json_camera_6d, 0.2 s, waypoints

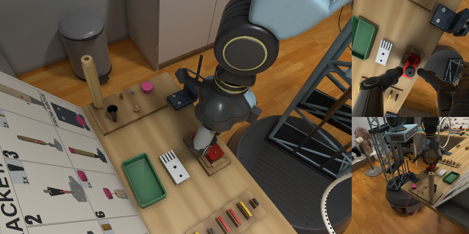R 78 44 589, -6 56 83, 59 -65 48, 34, tips 0 -30 176, 30 125 157, 0 27 178, -30 124 157. Camera 578, 7 -56 -83
{"arm": {"position": [0.078, 0.044, 0.589], "rotation": [-0.804, -0.520, 0.287, 0.591, -0.648, 0.481], "gripper": 0.034, "thumb": [0.000, -0.030, 0.176], "index": [0.030, 0.125, 0.157], "middle": [0.000, 0.027, 0.178], "ring": [-0.030, 0.124, 0.157]}}

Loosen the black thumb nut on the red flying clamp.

{"arm": {"position": [0.078, 0.044, 0.588], "rotation": [-0.463, -0.754, 0.466, 0.883, -0.350, 0.313], "gripper": 0.034, "thumb": [0.000, -0.029, 0.176], "index": [0.030, 0.124, 0.157], "middle": [0.000, 0.028, 0.178], "ring": [-0.030, 0.124, 0.157]}}
